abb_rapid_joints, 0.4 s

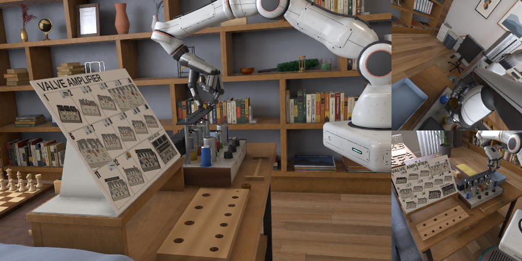R joints 35 51 54 -70 142 100, 504 -400 991, 0 1 -100, -98 19 0, 18, tips 17 44 176, 35 87 178, 8 81 176, -14 61 79, -31 60 72. Torso joints 533. Base. Camera 699 1028 1178, -10 -98 -20, -99 12 -6
MoveAbsJ [35.1,50.8,53.5,-70.1,141.6,99.7], vmax, fine, tool0;
g_MoveTo 18.5;
Set_thumb [17.1,44.3,176.0];
Set_index [34.5,87.1,178.2];
Set_middle [7.8,80.9,176.3];
Set_ring [-14.2,61.1,79.3];
Set_little [-31.4,59.8,71.7];
Set_torso [532.6];
Set_base [0.0,0.0,0.0];

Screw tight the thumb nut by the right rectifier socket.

MoveAbsJ [35.2,50.8,53.4,-70.2,141.6,99.7], vmax, fine, tool0;
g_MoveTo 39.6;
Set_thumb [21.2,35.5,176.2];
Set_index [34.5,95.4,178.0];
Set_middle [8.8,97.7,177.2];
Set_ring [-14.2,58.2,86.9];
Set_little [-30.8,56.9,78.3];
